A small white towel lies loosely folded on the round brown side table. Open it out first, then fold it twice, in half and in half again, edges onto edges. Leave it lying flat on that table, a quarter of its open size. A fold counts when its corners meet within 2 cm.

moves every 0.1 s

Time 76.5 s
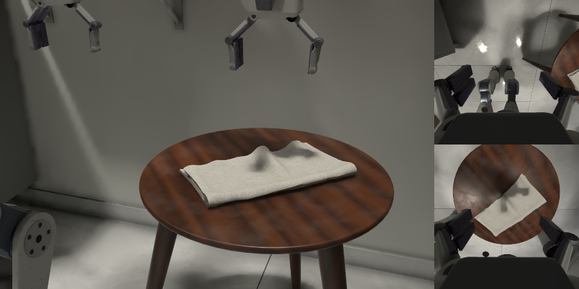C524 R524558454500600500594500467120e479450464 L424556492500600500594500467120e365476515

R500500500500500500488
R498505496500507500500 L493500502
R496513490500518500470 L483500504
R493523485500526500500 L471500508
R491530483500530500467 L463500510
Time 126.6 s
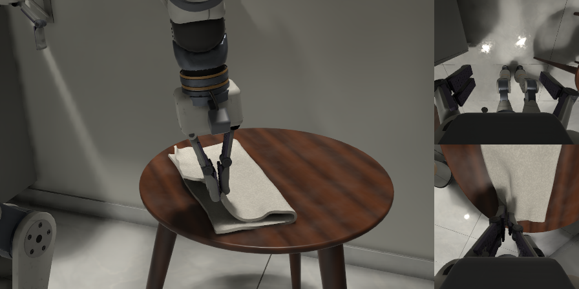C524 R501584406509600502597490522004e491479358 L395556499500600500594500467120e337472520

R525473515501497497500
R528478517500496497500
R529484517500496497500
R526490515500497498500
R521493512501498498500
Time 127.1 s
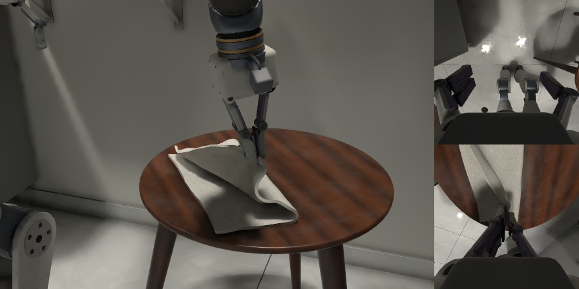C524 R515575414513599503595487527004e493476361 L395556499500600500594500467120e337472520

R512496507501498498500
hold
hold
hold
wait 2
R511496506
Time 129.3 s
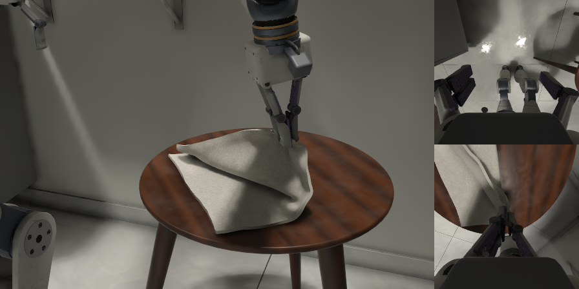C524 R526574422515599504595485528004e498478367 L395556499500600500594500467120e337472520

R481509483501500496500e487498484
R477510479501500496500
R474512478501500496500
R473514476501499496500
R475515477501500496500
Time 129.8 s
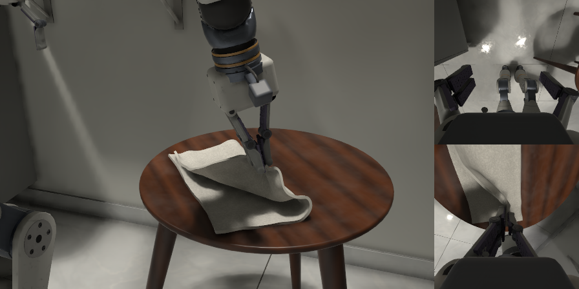C524 R514579411523597507593476528004e491478359 L395556499500600500594500467120e337472520

R477516479501500496500
R481515484501500496500
R485512488501500497500
R492507493
hold
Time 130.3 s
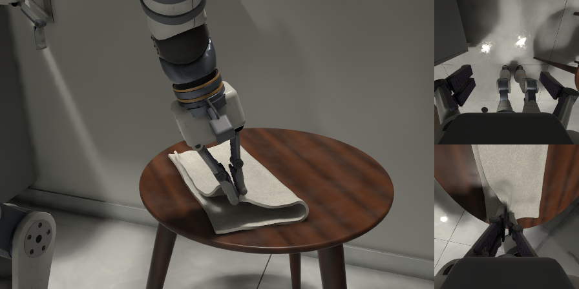C524 R506586403528596508592471527004e484482353 L395556499500600500594500467120e337472520

hold
hold
hold
R494506498
R489513496
R486516495
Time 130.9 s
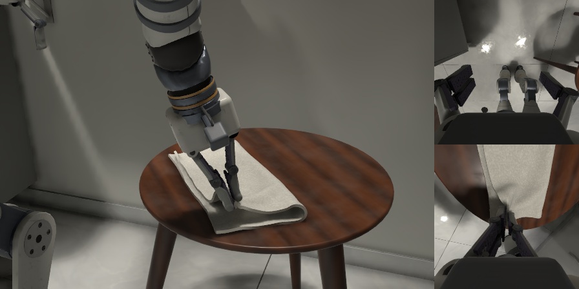C524 R503589402528596508592471527004e483484352 L395556499500600500594500467120e337472520

R487515495500500500514e485519491
R491509497
hold
hold
hold
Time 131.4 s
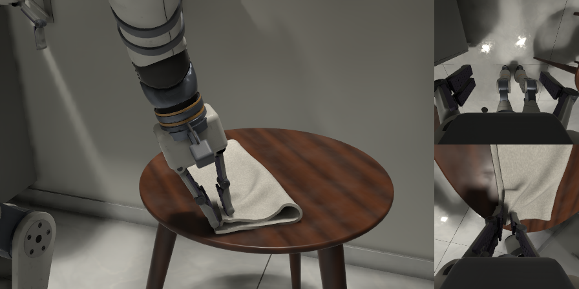C524 R500593401528596508592471527018e479489350 L395556499500600500594500467120e337472520

hold
R500500500500500500518
R498498499
R497496499500500500516
R496495499
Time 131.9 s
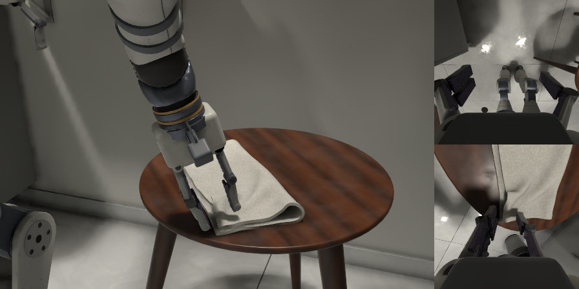C524 R499592401528596508592471527045e479488350 L395556499500600500594500467120e337472520

R496497499e493500496
R497498499
hold
hold
hold
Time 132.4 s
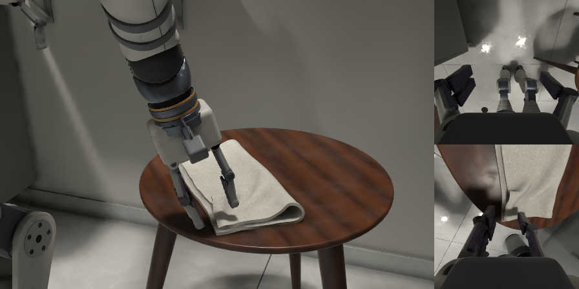C524 R498591400528596508592471527045e477488348 L395556499500600500594500467120e337472520

R495492499500500500503
R491485500
R495487509500500502500
R502493522499500505504
R502495536498500506500
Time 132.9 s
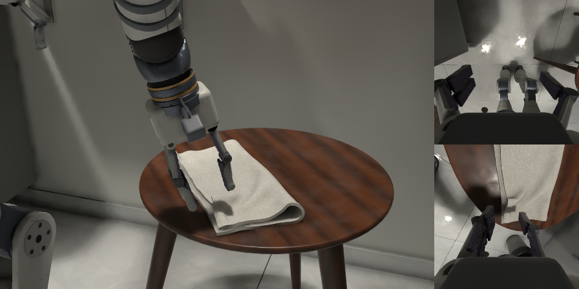C524 R496586406524597507593475527049e480485350 L395556499500600500594500467120e337472520

R496494545498500507500
R490494551498500507500e541518536
R487495554498500507500
R484496555498500507500
R483498555498499508500
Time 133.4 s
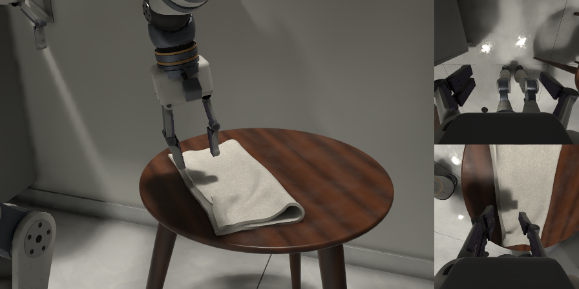C524 R490584433512599503595487528049e502493373 L395556499500600500594500467120e337472520

R482500551498499508500
R483501546499500508500
R485502538499500507500
R487503530499500507500
R492502518
